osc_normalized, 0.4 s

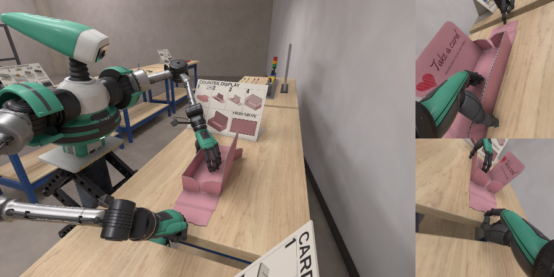R 540 -278 2, 3 9 -100, 35 93 9, 0, tips 33 78 95, 28 110 121, 5 40 64, -10 37 59, -22 37 55. L 499 106 17, 1 2 -100, -75 66 1, 96, tips 15 8 123, 21 -106 124, 4 -106 125, -13 -107 122, -28 -103 103. Base. Camera 771 -630 497, -30 85 -43, 95 32 -1

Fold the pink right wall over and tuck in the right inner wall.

[-0.009, 0.072, 0.017, -0.002, 0.004, 0.009, 1.00, 0.000, 0.000, 0.000, 0.001, -0.006, 0.003, 0.000, 0.000, 0.000, 0.000, 0.000, 0.000, 0.000, 0.000, 0.000, 0.000, 0.000, 0.000, 0.000, 0.000, 0.000, -0.75, 0.000, 0.000, 0.000, 0.000, 0.000, 0.000, 0.000, 0.000, 0.000, 0.000, 0.000, 0.000, 0.000, 0.000, 0.000, 0.000, 0.000, 0.000]
